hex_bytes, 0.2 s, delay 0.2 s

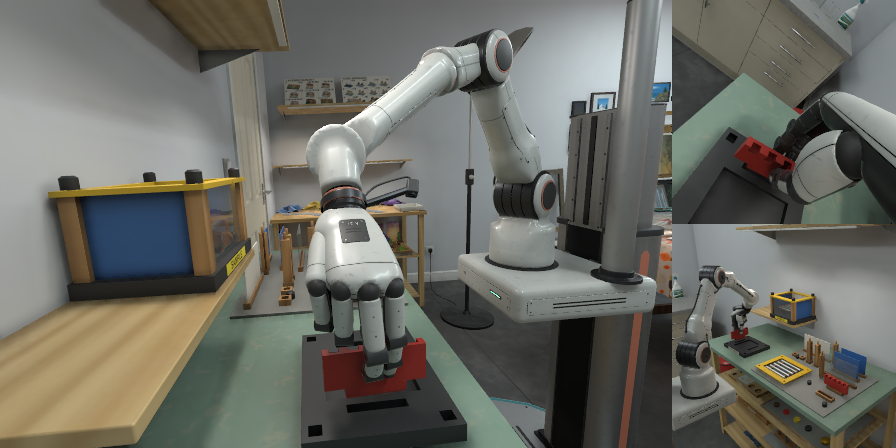R 39 247 389, 1 100 1, 10 0 -100, 8, tips 21 50 176, 34 79 178, 9 80 178, -15 61 79, -31 60 72. Base. Camera 342, -1 18 98, 100 5 0

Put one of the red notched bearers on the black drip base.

800800800800800800FFF800800800800800800800800800800800800800800800800800800
